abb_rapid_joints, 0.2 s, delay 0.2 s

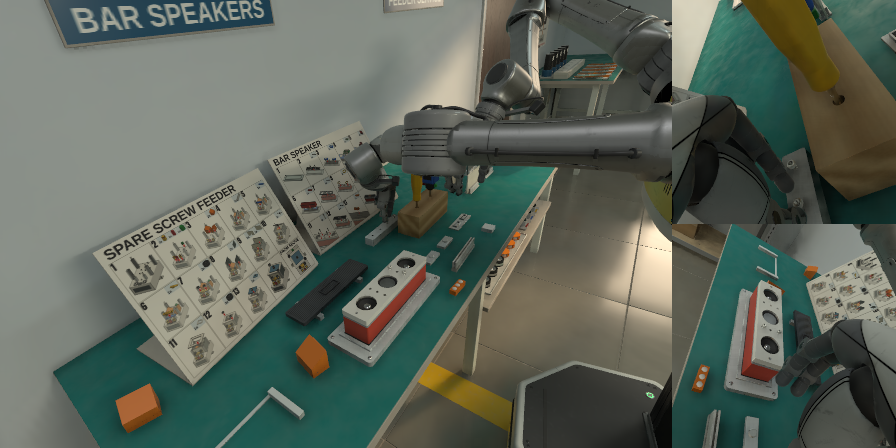R joints 113 61 -121 144 36 -32 81, 454 -39 209, 0 0 -100, 56 83 0, 70, tips 11 7 134, 26 94 135, 7 94 135, -11 44 72. L joints 88 19 -93 63 125 -42 -46, 691 -113 50, -1 0 -100, 1 100 0, 6, tips 16 -34 134, 17 -65 135, 7 -47 80, -11 -44 71. Torso joints 645. Base. Camera 354 772 565, 44 -75 -49, -89 -45 -11
T_ROB_R: MoveAbsJ [113.4,60.7,-120.5,144.4,36.2,-31.9,80.8], vmax, fine, tool0;
T_ROB_R: g_MoveTo 70.5;
T_ROB_R: Set_thumb [11.5,7.4,134.1];
T_ROB_R: Set_index [26.0,94.0,135.1];
T_ROB_R: Set_middle [7.2,94.2,135.0];
T_ROB_R: Set_ring [-10.6,43.6,71.5];
T_ROB_L: MoveAbsJ [88.2,18.6,-92.5,63.0,125.3,-42.3,-46.2], vmax, fine, tool0;
T_ROB_L: g_MoveTo 6.1;
T_ROB_L: Set_thumb [15.8,-33.8,133.7];
T_ROB_L: Set_index [16.9,-64.9,134.9];
T_ROB_L: Set_middle [7.0,-47.3,79.9];
T_ROB_L: Set_ring [-10.7,-43.6,70.9];
Set_torso [645.1];
Set_base [0.0,0.0,0.0];

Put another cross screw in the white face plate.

T_ROB_R: g_MoveTo 70.7;
T_ROB_R: Set_thumb [11.8,7.2,134.1];
T_ROB_R: Set_index [26.0,94.1,135.1];
T_ROB_R: Set_middle [7.2,94.0,135.0];
T_ROB_R: Set_ring [-10.6,43.6,70.8];
T_ROB_L: MoveAbsJ [87.1,17.9,-92.3,62.1,124.7,-42.1,-46.7], vmax, fine, tool0;
T_ROB_L: g_MoveTo 3.9;
T_ROB_L: Set_thumb [15.8,-34.8,134.3];
T_ROB_L: Set_index [16.9,-65.6,135.2];
T_ROB_L: Set_middle [6.3,-47.3,80.8];
T_ROB_L: Set_ring [-10.7,-43.5,69.8];
Set_base [0.0,0.1,0.0];
